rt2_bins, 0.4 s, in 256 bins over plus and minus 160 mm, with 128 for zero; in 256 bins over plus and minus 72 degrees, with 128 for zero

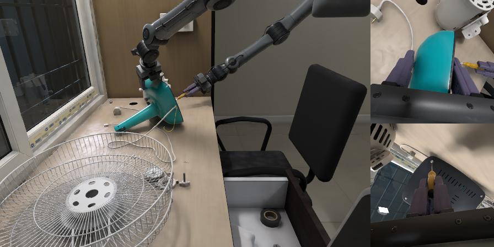R 616 134 75, 51 77 -38, -75 18 -64, 12. L 692 327 166, 43 -49 -76, -48 -84 26, 60. Base. Camera -49 1216 461, 49 -78 -40, -85 -52 -3

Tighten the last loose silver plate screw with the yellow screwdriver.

0 127 128 127 67 75 180 255 128 128 128 128 128 128 190 128 128 128
